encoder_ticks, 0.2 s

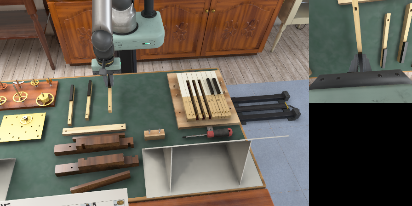R joints 11 23 1 122 -1 34 -9, 453 -75 100, 0 0 -100, 0 -100 0, 11. Torso joints 495. Base. Camera 1243 6 891, -64 9 -76, 12 99 2
2176,2314,2061,3439,2038,2440,1942,11,495,0,0,2048

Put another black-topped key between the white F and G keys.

2106,2309,2067,3437,2036,2447,2020,0,495,0,0,2048
